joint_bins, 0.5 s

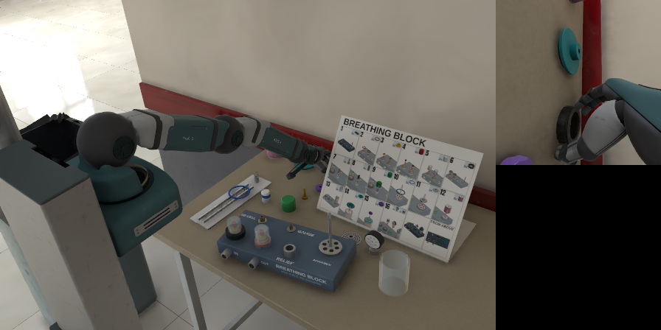R joints -1 109 23 -6 -50, 829 0 17, 43 -45 -79, 78 62 6, 67, tips 15 6 124, 21 88 126, 4 87 125. Torso joints 871. Base. Camera -354 -816 996, 58 61 -54, 66 -74 -12

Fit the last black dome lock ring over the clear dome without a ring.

128 128 128 128 128 114 128 134 127 128 125 127 128 126 127 128 128 128 128
